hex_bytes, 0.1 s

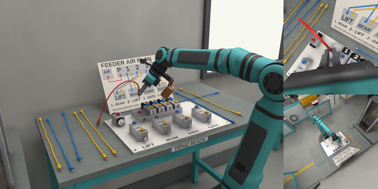R -17 462 1284, -55 81 19, 30 -2 95, 12. Camera 623, -1 35 94, 100 3 0

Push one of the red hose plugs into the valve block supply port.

7D9803834800800800FF8
